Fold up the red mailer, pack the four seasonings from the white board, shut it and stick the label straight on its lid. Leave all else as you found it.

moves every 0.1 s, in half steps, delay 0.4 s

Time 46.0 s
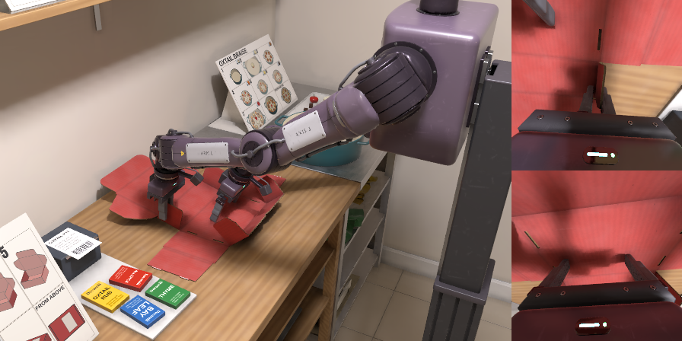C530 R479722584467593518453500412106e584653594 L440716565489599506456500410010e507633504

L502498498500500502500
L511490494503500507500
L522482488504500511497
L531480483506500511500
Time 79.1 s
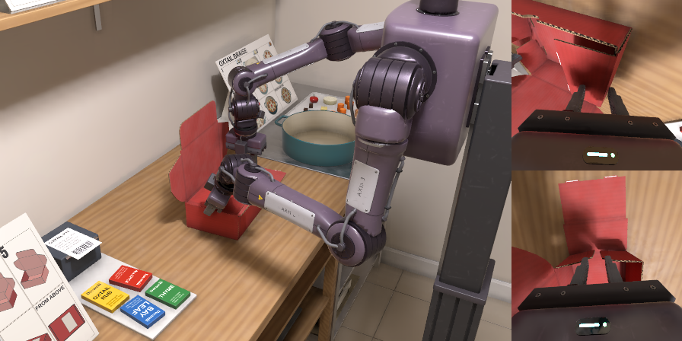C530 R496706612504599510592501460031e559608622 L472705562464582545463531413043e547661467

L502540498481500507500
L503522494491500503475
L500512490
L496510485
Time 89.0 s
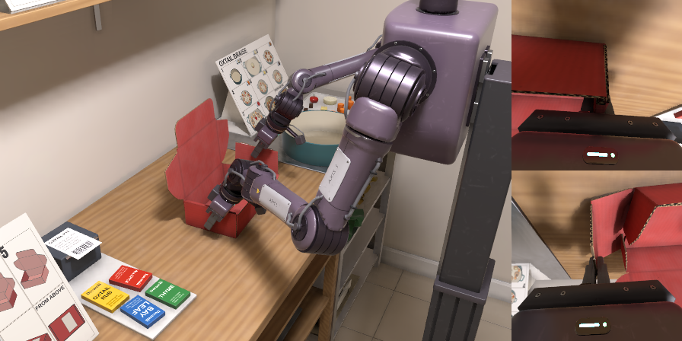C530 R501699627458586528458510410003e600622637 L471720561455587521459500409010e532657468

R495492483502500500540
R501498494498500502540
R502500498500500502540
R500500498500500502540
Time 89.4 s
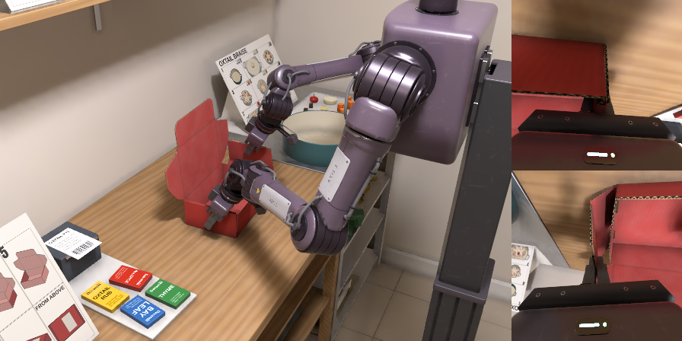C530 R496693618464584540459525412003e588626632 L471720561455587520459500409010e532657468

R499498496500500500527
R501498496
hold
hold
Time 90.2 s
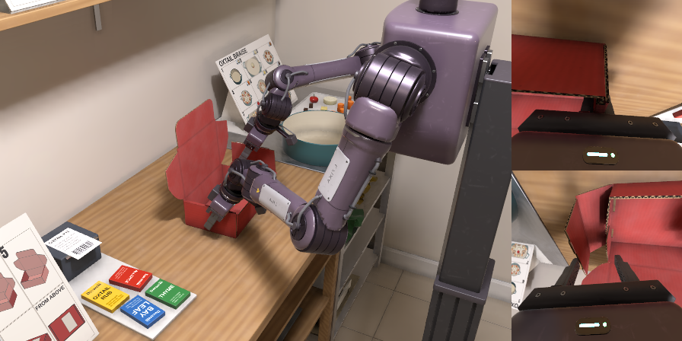C530 R496692617464584540459525412067e586627631 L470720561455587520460500409010e532657468

R545486581467508503500
R541496582478504510500
R539508582485500518500
R537516579490496525500
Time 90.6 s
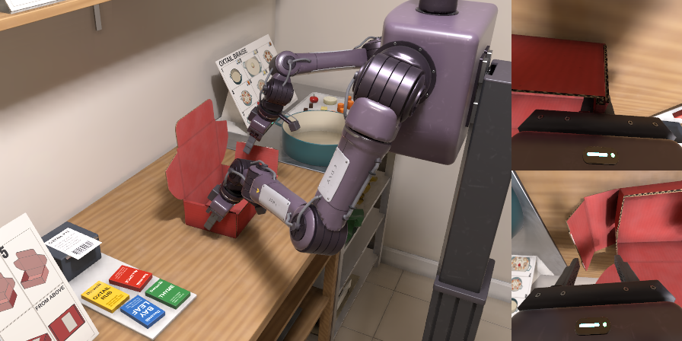C530 R501690626468591525455509411067e592623635 L470720561455587520460500409010e532657468

R532524572495492530500
R519550546496494524500
R507574517494498511500
R502554500
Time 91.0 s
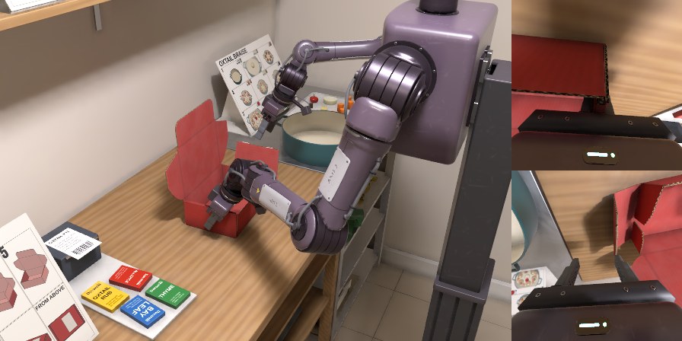C530 R510690645459591510454489412067e610617640 L470720561455587520460500409010e532657468

R501518496
hold
hold
R486524477498500502500
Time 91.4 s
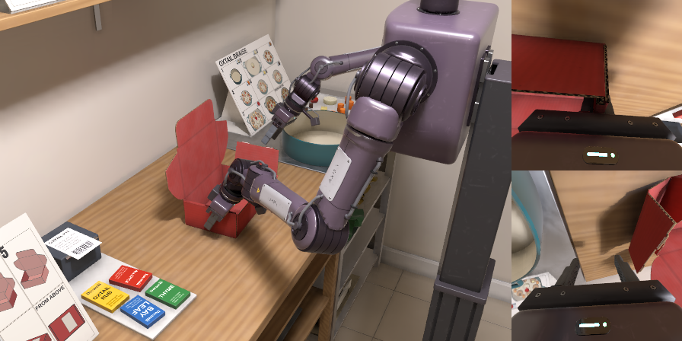C530 R513703654447585504459479411067e620618640 L470720561455587520460500409010e532657468

R471548458496498501500e465530490
R467536446496498501500
R469508442497500504500
R474484439495500503500
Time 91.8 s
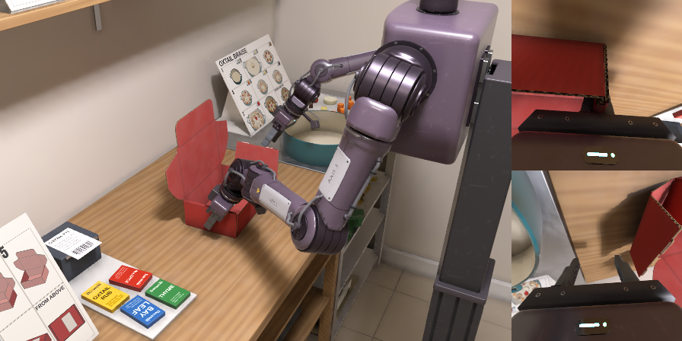C530 R513703654447585505459479411067e620618640 L470720561455587520460500409010e532657468

R477466441493500503500
R477462445491500505500
R477472443489500504500
R477482445487500506500
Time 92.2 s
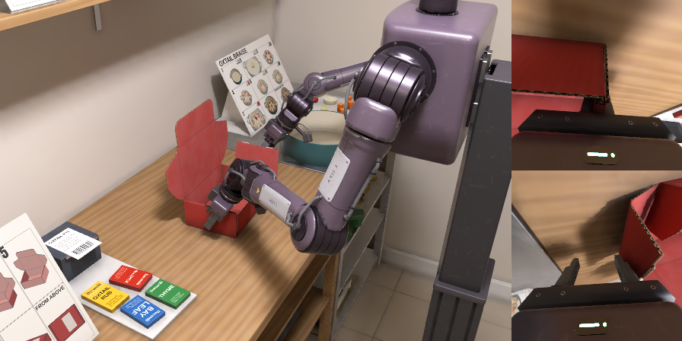C530 R505709640445584500460475412067e615624637 L470720561455587520460500409010e532657468

R476490447487500506500
R478498452487498506500
R481504456487498506500
R486508465489500506500
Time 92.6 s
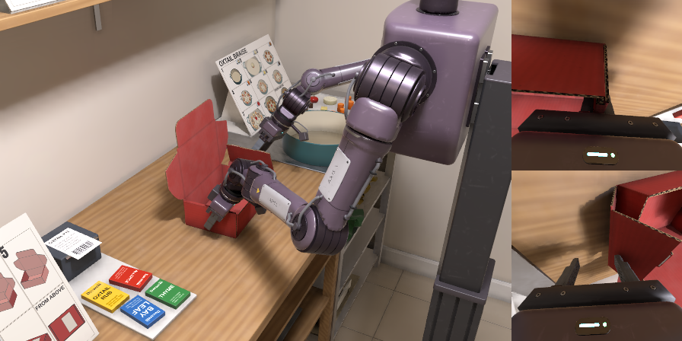C530 R501703630443582495461468414066e614625637 L470720561455587520460500409010e532657468

R487506469491500505500
R483500459498500502500e481510493
R478496450507500497500e471510493
R486496463
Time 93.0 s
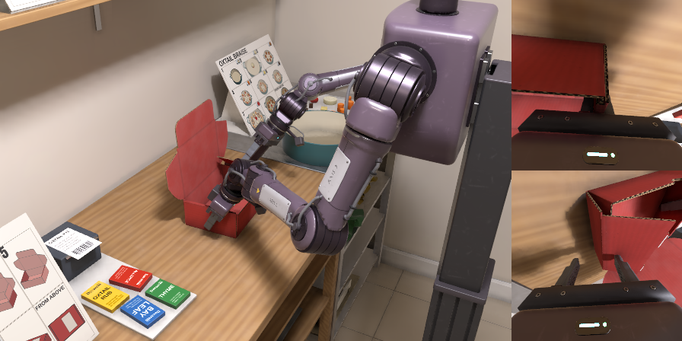C530 R496703620439578486463457418066e612628635 L470720561455587520460500409010e532657468

R496498485
hold
R500500498502500500476
R500500498
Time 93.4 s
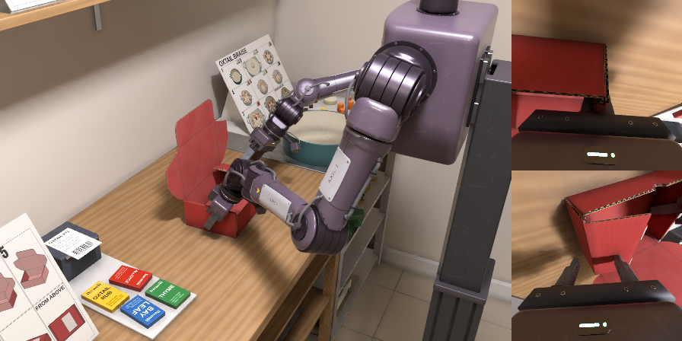C530 R492703611439578486463457418066e608631633 L470720561455587520460500409010e532657468

hold
hold
hold
hold
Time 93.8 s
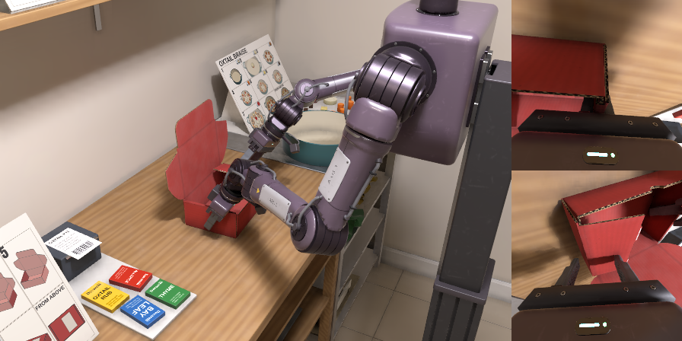C530 R492703611439578487463458417060e608631633 L470720561455587520460500409010e532657468

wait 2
R499514496514500492500
R497528493529500487500
R497536491535500484500
R497542493536500482491
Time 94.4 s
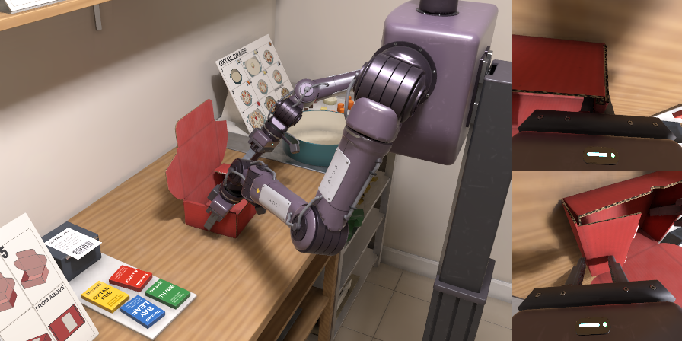C530 R493703611439578487463458417043e608631633 L470720561455587520460500409010e532657468

R499548496536500482500
R503546496533500485479
R504530501520500491500
R505514505507500497469
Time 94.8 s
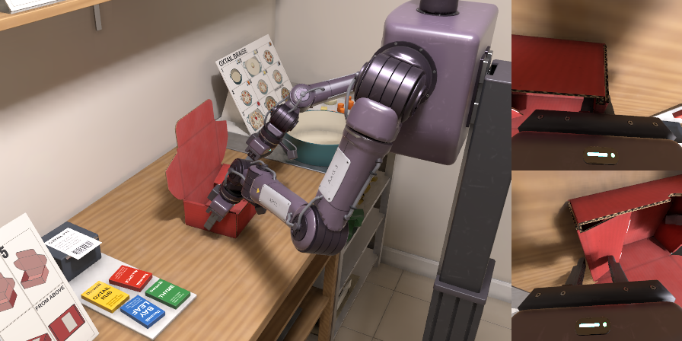C530 R492708610446584501460476411043e602633630 L470720561455587520460500409010e532657468

R504506503
R506508503
R507512509
R510514514503500496490
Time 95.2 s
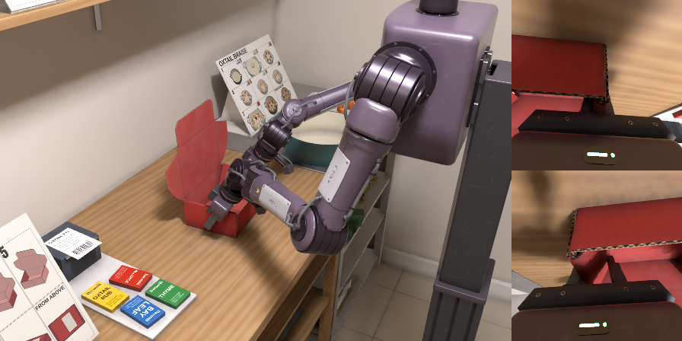C530 R492716611454586521459500409033e595636626 L470720561455587520460500408010e532657468

R510514514503500496490
R508516514
R508526512
R508534512
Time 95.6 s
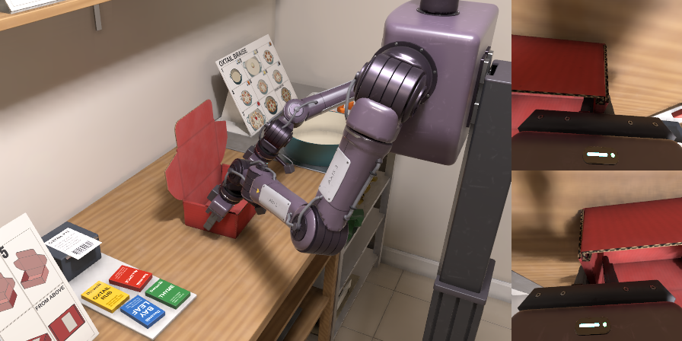C530 R492717612453586519460498409021e596636627 L470720560455587519460500408010e532657468

R506544513
R506550513e483506491
R508546514
R506534511503502494503
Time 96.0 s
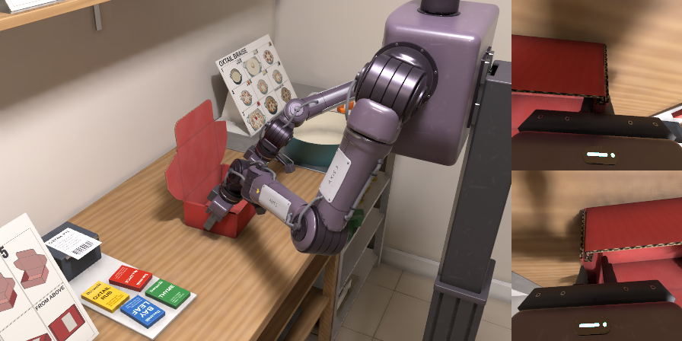C530 R493717612453586519460498408018e596636627 L470720560455587520460500408010e532657469

hold
R508530512
R506522511
R504512511
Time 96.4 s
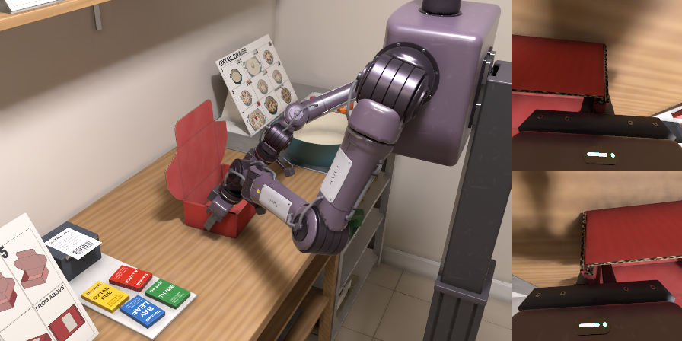C530 R492719613453586519460498408016e595636627 L470720560455587520460500408010e532657469

hold
R502510511
hold
hold
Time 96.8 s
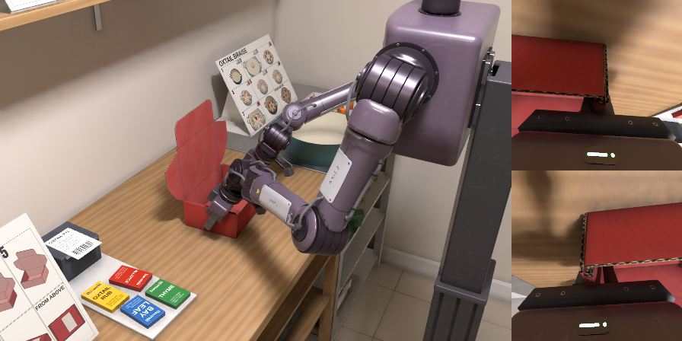C530 R493720613455587520459500409021e594636626 L470720560455587520460500408010e532657469

R503502507502500502500
R503494507502500502480
R503492505
R503494505
hold
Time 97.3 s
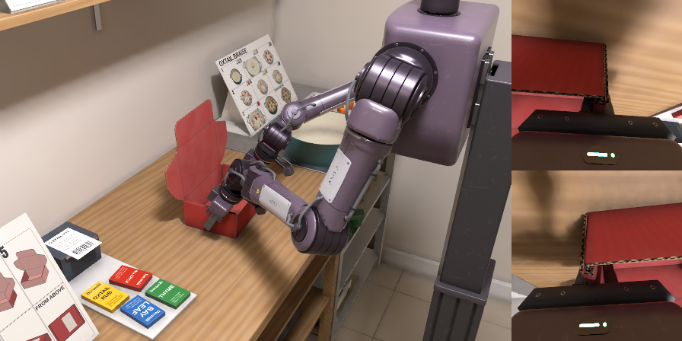C530 R493720613455587520459500409021e594636626 L470720560455587520460500408010e532657468

R502498500500498502500
hold
hold
hold
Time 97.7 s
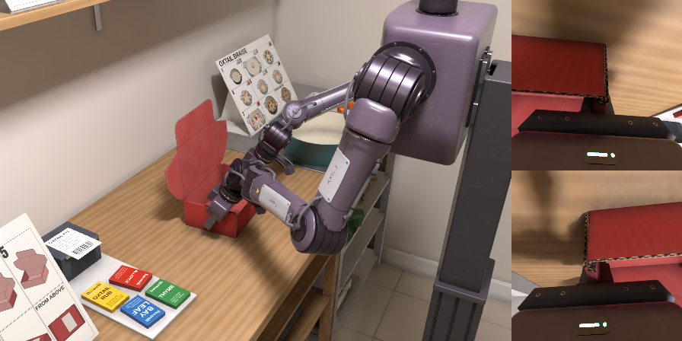C530 R493719614455587521459501409009e595636627 L470720561455587520459500409010e532657468

R500500498500500500514
R500506498
R500514498
R500522500
R498526500502500500494
R498526500
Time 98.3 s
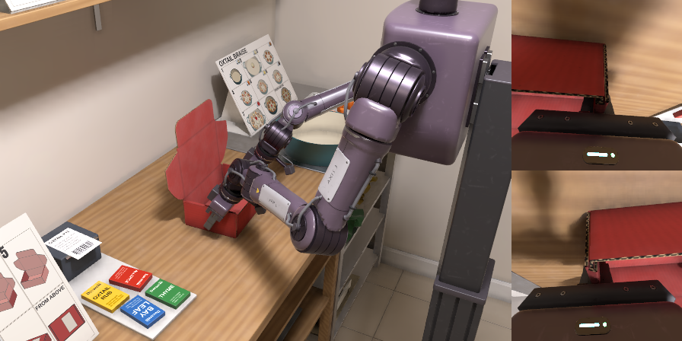C530 R493719614455587520460500409009e596636627 L470720561455587520459500409010e532657468

R498524502502500502500
R496516501
R496510501
hold
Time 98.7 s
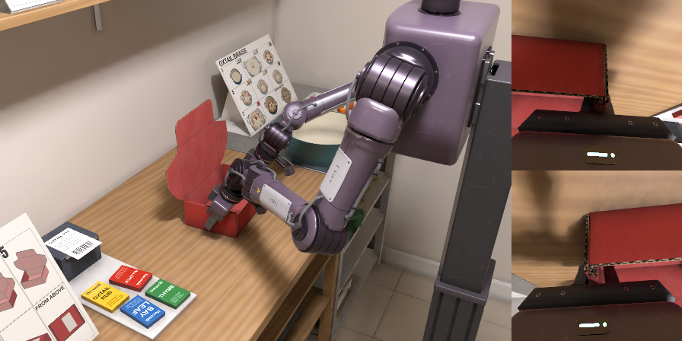C530 R493720614455587520460500408023e595636626 L471720561455587520460500408010e532657469

hold
R498502502
R502496502504500503495
R502496502504500503495
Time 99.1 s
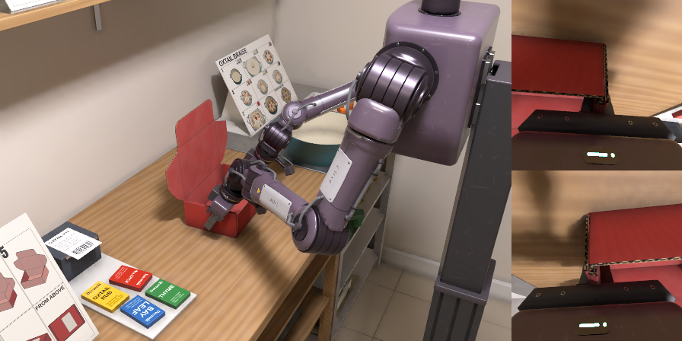C530 R493720613455587519460500408011e595636626 L471720561455587520460500408010e532657469

R500496502502502502495
hold
R500498500502500502495
R500498500502500502495
